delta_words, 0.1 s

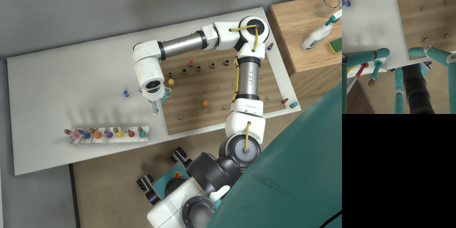R -61 1008 313, 2 100 -1, 86 -2 -50, 39, tips 0 -26 199, 23 13 200, -23 13 199. Base. Camera 1212, 0 97 26, 100 0 0

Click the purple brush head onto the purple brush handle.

R right 41 down 1 away 50 cw 1 open 1t500500500i500500500m500500500
